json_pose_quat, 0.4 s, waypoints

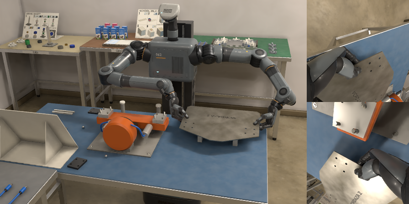R 434 170 90, 36 91 -20, 10 -25 -96, 0, tips 18 47 121, 25 63 127, 6 59 126, -13 56 121. L 430 531 87, 46 -87 -18, -8 -24 97, 0, tips 18 -45 121, 25 -61 127, 6 -57 126, -13 -54 120. Base. Camera 2174 515 990, -87 -27 -41, -28 96 -3
{"right": {"position": [0.434, 0.170, 0.090], "rotation": [0.608, -0.770, 0.075, -0.176], "gripper": 0.000, "thumb": [0.018, 0.047, 0.121], "index": [0.025, 0.063, 0.127], "middle": [0.006, 0.059, 0.126], "ring": [-0.013, 0.056, 0.121]}, "left": {"position": [0.430, 0.531, 0.087], "rotation": [0.605, 0.758, 0.115, 0.214], "gripper": 0.000, "thumb": [0.018, -0.045, 0.121], "index": [0.025, -0.061, 0.127], "middle": [0.006, -0.057, 0.126], "ring": [-0.013, -0.054, 0.120]}, "base": [0.000, 0.000, 0.000]}

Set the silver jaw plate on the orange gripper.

{"right": {"position": [0.433, 0.168, 0.102], "rotation": [0.611, -0.768, 0.073, -0.177], "thumb": [0.021, 0.067, 0.110], "index": [0.022, 0.036, 0.117], "middle": [0.006, 0.046, 0.120], "ring": [-0.013, 0.052, 0.119]}, "left": {"position": [0.428, 0.529, 0.102], "rotation": [0.606, 0.757, 0.112, 0.217], "thumb": [0.020, -0.067, 0.110], "index": [0.023, -0.035, 0.116], "middle": [0.006, -0.045, 0.120], "ring": [-0.013, -0.051, 0.119]}}
